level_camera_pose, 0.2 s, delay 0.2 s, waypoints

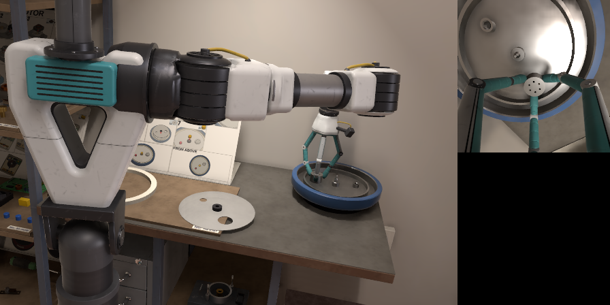R 328 567 1248, -1 100 0, -97 0 -23, 34, tips 0 -22 199, 20 13 199, -21 13 199. Base. Camera 633, 3 38 92, 100 -8 0
R582642562499600500403500477034t500500500i500500500m500500500 B500500500

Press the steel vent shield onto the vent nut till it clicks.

R582641562500600500403500477036t500498500i501502500m498501500
